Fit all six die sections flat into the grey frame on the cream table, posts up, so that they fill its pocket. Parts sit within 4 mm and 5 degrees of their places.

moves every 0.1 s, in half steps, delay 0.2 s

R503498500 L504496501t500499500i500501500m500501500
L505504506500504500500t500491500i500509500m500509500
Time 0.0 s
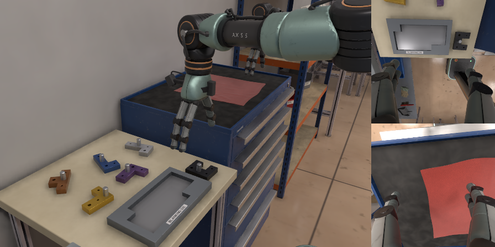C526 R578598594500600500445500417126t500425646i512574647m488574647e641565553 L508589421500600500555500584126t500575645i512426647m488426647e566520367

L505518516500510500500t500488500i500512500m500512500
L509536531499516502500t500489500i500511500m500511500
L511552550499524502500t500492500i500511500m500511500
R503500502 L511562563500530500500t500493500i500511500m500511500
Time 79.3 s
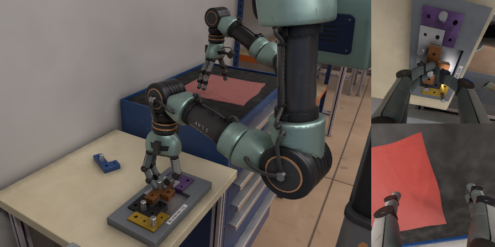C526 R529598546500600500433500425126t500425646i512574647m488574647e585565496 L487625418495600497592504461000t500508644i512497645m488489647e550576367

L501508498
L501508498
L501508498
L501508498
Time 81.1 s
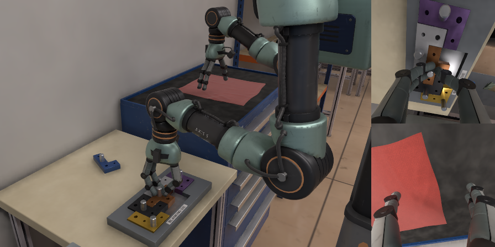C526 R529598546500600500433500425126t500425646i512574647m488574647e585565496 L487630419494600497592504461004t500511644i512496645m488485647e550576367

Lt500503501i500491501m500499500
Lt500502500i500499500
L501484498m500502500
L501458498t500501500i500503500
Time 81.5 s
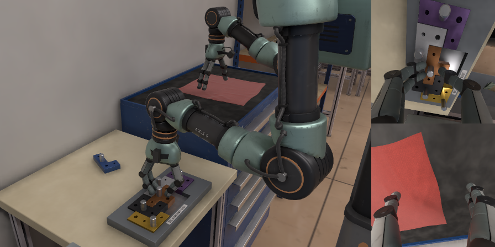C526 R529598546500600500433500425126t500425646i512574647m488574647e585565496 L487630418494600497592504461024t500519645i512478646m488478646e550576367

L495452504
L485468514
L465486531501498498500
L443496550501496498500
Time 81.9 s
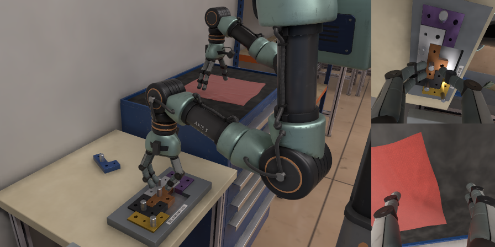C526 R529598546500600500433500425126t500425646i512574647m488574647e585565496 L487624419494600498592504461023t500520645i512480646m488480646e549576367

L428498564501494498500
L421498571502494497500
L417498573502494497500
L417498573501494498500
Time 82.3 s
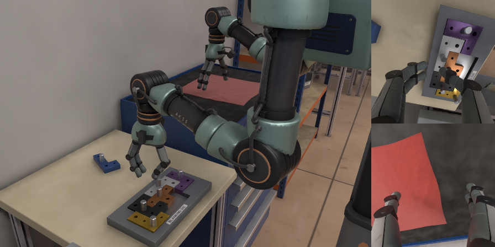C526 R529598546500600500433500425126t500425646i512574647m488574647e585565496 L476622429495600498593504463023t500520645i512480646m488480646e537578377

L417496573503492500500
L420496573503492500500
L421496571501494498500
L425496569501494498500
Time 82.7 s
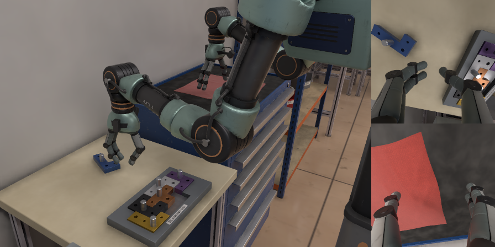C526 R529598546500600500433500425126t500425646i512574647m488574647e585565495 L458622445498600499595501468023t500520645i512480646m488480646e518574393

L437500556503496500500
L458506536503498500500
L478508516
L494502505502498501500
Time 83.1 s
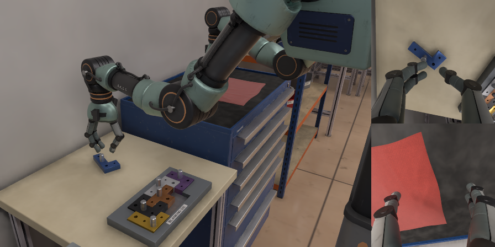C526 R529598546500600500433500425126t500425646i512574647m488574647e585565495 L442622460500600499596500472023t500520645i512480646m488480646e502563407

hold
hold
hold
hold
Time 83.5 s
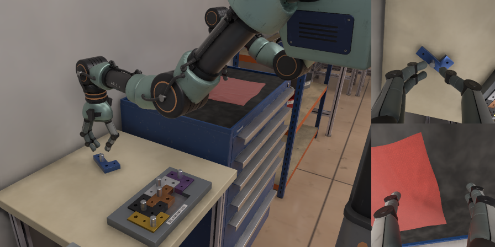C526 R529598545500600500433500425126t500425646i512574647m488574647e585565495 L439623462500600500596500473023t500520645i512480646m488480646e499560410

L501522498t500495500i500504500m500505500
L501542498500502500500
L501540498i500504500
L501528498t500495500i500504500m500505500
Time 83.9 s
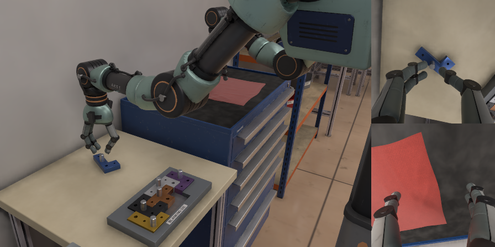C526 R529598546500600500433500425126t500425646i512574647m488574647e585565495 L439627462500600500596500473019t500518645i512482646m488482646e499560410

L501514498t500495500i500504500m500505500
Li500504500m500505500
Lt500501500i500505500m500505500
Lt500501500m500505500
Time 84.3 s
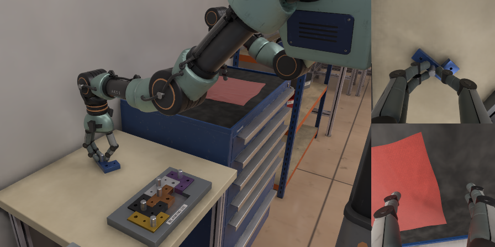C526 R529598546500600500433500425126t500425646i512574647m488574647e585565495 L439632463500600500596500472009t500513646i512487646m488488647e498559411

Li500505500m500501500
Li500505500m500499500
Lt500499500i500501500m500501500
Lt500493497i500503498m500506498
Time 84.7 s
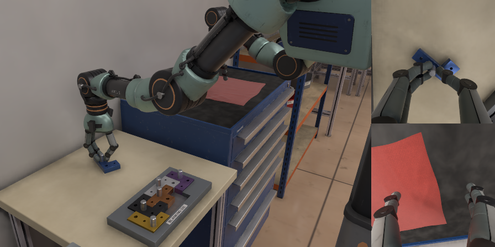C526 R529598546500600500433500425126t500425646i512574647m488574647e585565495 L439632463500600500596500472006t500514646i512491647m488491647e498559411

Lt500486494i500508496m500511496
Lt500485493i500510495m500512495
L501488498t500490495i500508496m500508496
L501474498t500490496m500508497
L501456498t500489495i500508497m500509496
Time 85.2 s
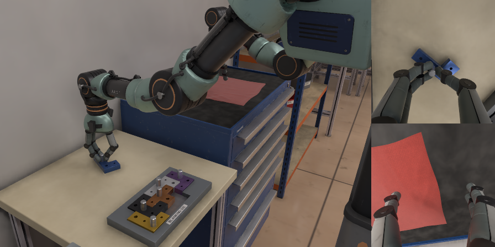C526 R529598546500600500433500425126t500425646i512574647m488574647e585565495 L439633462500600500596500472002t500511645i512492646m488493646e498559411

L503446500t500487494i500509496m500510495
L503446500t500485493i500510496m500511495
L504460498i500511495m500512494
L504476498t500485493
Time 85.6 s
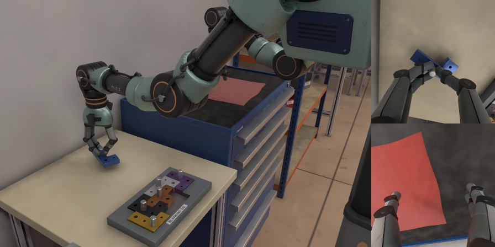C526 R528598546500600500433500425126t500425646i512574647m488574647e585565495 L439626462500600500596500472001t500512645i512493646m488493646e499560410

L501490498
hold
hold
hold
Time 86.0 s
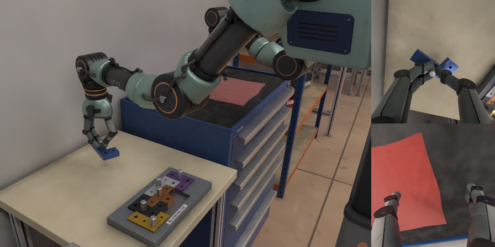C526 R529598546500600500433500425126t500425646i512574647m488574647e585565495 L439621462500600500596500472001t500511645i512493645m488494646e499560410

L515478489500488500500
L531466475503474500500
L554474453503452500500
L574488436504434498500
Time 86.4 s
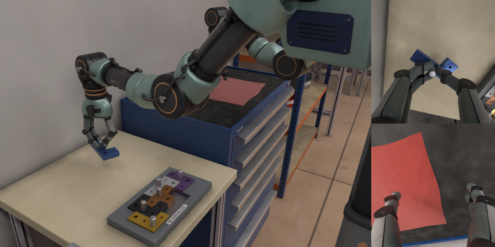C526 R528598546500600500433500425126t500425646i512574647m488574647e585565495 L440620462500600500597500475001t500511645i512493645m488494646e500561409

L589496426505422496500
L590496425505418496500
L591498423505416496500
L587496425504418495500
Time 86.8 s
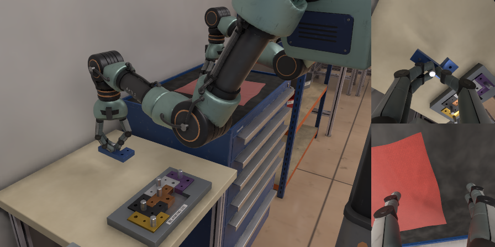C526 R529598546500600500433500425126t500425646i512574647m488574647e585565495 L453617450500600503598499519001t500511645i512494645m488494646e513572395

L590496425505416494500
L591496423506416492500
L591498423506416492500
L587498425504418491500
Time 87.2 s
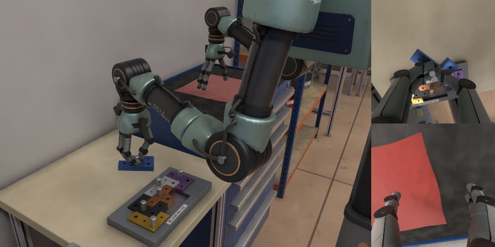C526 R529598546500600500433500425126t500425646i512574647m488574647e585565495 L472617433500600507568495573001t500511645i512494645m488494646e529577376

L584498430504424491500
L572498439503434492500
L550504459502454494500
L525514479502476497500
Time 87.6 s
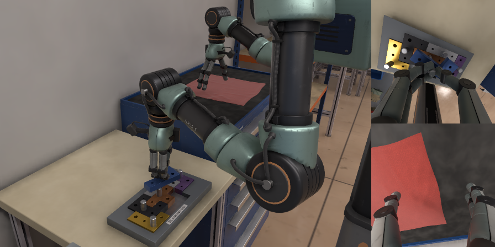C526 R529598545500600500433500425126t500425646i512574647m488574647e585565496 L490617417500599511516489598001t500511645i512494645m488494646e543574353

L509524494501490498500
L503530500
L502518501
hold
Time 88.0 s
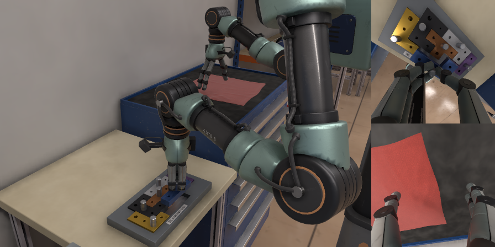C526 R529598546500600500433500425126t500425646i512574647m488574647e585565496 L497620411500599512493488599001t500511645i512494645m488494646e549570345

hold
L504502498
L504508498503500500500
L503512500
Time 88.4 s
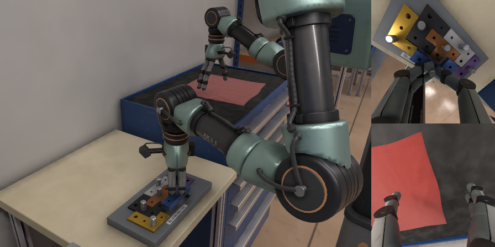C526 R529598546500600500433500425126t500425646i512574647m488574647e585565496 L497623412500599512493488599001t500511645i512494645m488494646e550570346

L501510498
L500506497
L500500497
L498502499494500501500
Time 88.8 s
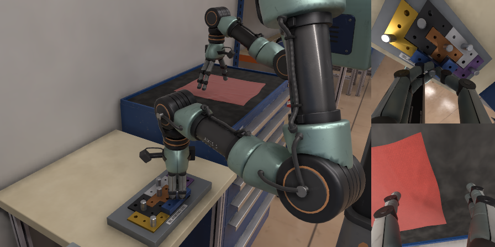C526 R529598546500600500433500425126t500425646i512574647m488574647e585565496 L497626411501599513492487599001t500511645i512494645m488494646e551570345

L499504502488500499500
L502508504490500497500
L502508504492500497500
L503508500
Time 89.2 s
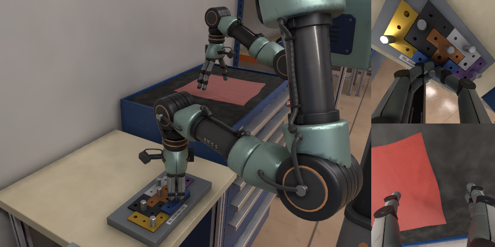C526 R529598545500600500433500425126t500425646i512574647m488574647e585565496 L497627411501600509493491599000t500511645i512494645m488494646e551571349

L503506500
hold
hold
hold
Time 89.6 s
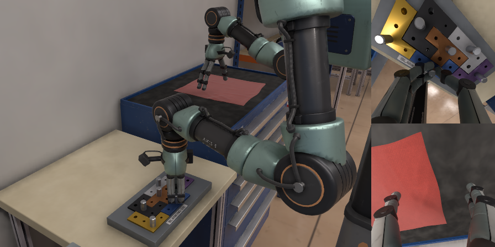C526 R529598546500600500433500425126t500425646i512574647m488574647e585565496 L497630412502600505492495600000t500511645i512494645m488494646e552572353

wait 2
L500498500i500509496m500511495
Lt500495497i500500499m500501498
Lt500514500i500483501m500484501
Lt500520501i500477502m500477501
Lt500527501i500470501m500470501
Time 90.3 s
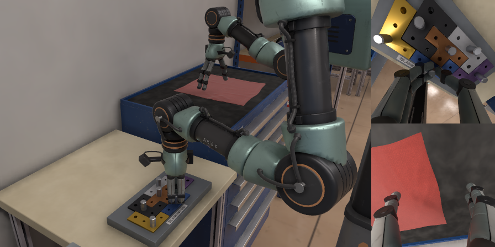C526 R529598546500600500433500425126t500425646i512574647m488574647e585565496 L497630412502600505492495600001t500511645i512493645m488493646e552572353

hold
L504500498m500488500
Li500493500
L503496500t500501500i500496500m500499500
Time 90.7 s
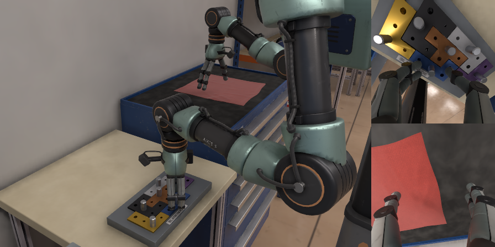C526 R529598546500600500433500425126t500425646i512574647m488574647e585565496 L497630412502600506492495600052t500536646i512466647m488466647e552572353

L501478498
L501460498i500499500
L500460497499500502500i500501500
L495468496i500502500
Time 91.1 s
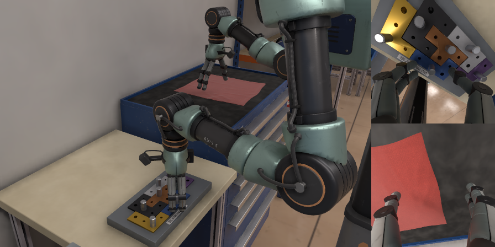C526 R529598546500600500433500425126t500425646i512574647m488574647e585565496 L497628412502600505492495600061t500539645i512460646m488462647e552572353

L486462492497500500500
L477452488496500502500
L472446484494500501500
L472444484494500501500
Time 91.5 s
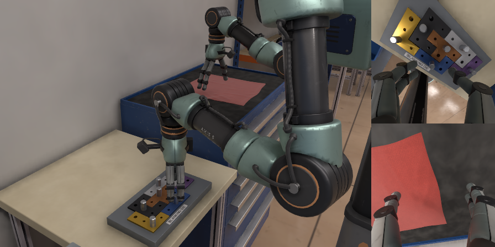C526 R529598546500600500433500425126t500425646i512574647m488574647e585565496 L496620411502600504493496600061t500539645i512461646m488462647e549572351

L479456487496500502500
L489472492
L495486496
hold
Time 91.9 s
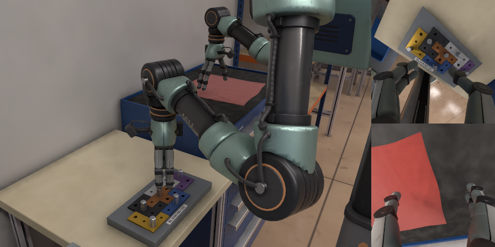C526 R528598546500600500433500425126t500425646i512574647m488574647e585565496 L490610408500600501492499600061t500539645i512462646m488462647e536571347

hold
hold
hold
hold
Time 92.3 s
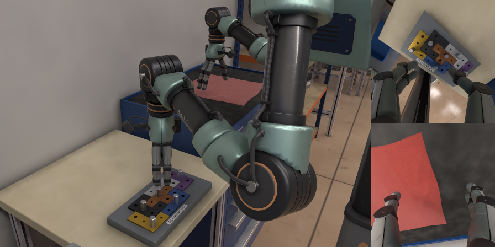C526 R529598546500600500433500425126t500425646i512574647m488574647e585565496 L489608408500600501492499600061t500539645i512462646m488462647e534571346

hold
hold
hold
hold
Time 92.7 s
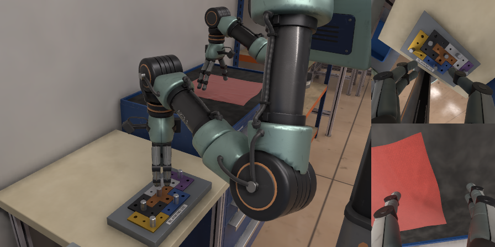C526 R529598546500600500433500425126t500425646i512574647m488574647e585565496 L489608408500600501493499600061t500539645i512462646m488462647e534571346

hold
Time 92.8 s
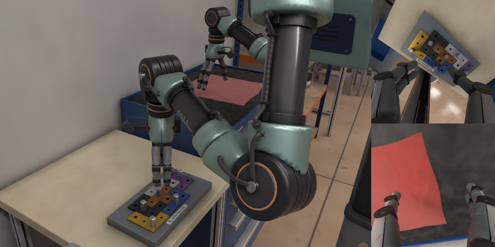C526 R529598546500600500433500425126t500425646i512574647m488574647e585565496 L489608408500600501493499600061t500539645i512462646m488462647e534571346

hold
hold
hold
hold
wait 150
done
